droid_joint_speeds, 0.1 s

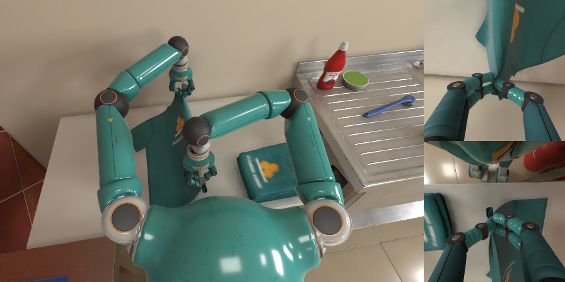R joints 133 28 -64 118 111 -93 19, 262 69 145, -4 -1 -100, -21 98 0, 0, tips 0 -6 142, 12 6 144, -12 7 145. L joints 129 50 -85 62 98 -89 -38, 673 158 144, 15 3 -99, -21 98 0, 0, tips 0 9 143, 12 -8 144, -12 -7 144. Torso joints 354. Base. Camera -106 32 842, 60 0 -80, 1 -100 0

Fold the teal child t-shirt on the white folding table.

[0.24, -0.10, 0.12, -0.29, 0.21, -0.23, -0.21, 1.00, 0.000, 0.000, 0.000, 0.000, 0.000, 0.000, 0.000, 0.000, 0.000, 0.12, 0.22, 0.10, 0.10, -0.02, -0.07, 0.06, 1.00, 0.000, 0.000, 0.000, 0.000, 0.000, 0.000, 0.000, 0.000, 0.000, -0.003, 0.000, 0.000, 0.00]
